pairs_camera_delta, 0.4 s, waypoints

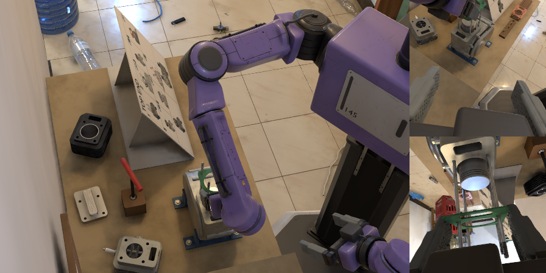R 37 136 1567, -22 -14 97, -96 19 -19, 73. L 256 210 1400, -56 -15 82, 75 -51 42, 94. Base. Camera 1592, 5 -59 -80

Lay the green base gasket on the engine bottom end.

R: position x=-2 y=+17 z=+22 rotation rx=-0.2 ry=+0.0 rz=+0.0 grip=-5 | L: position x=+0 y=+0 z=+0 | base forward=+0 left=+0 turn_left=+0.0
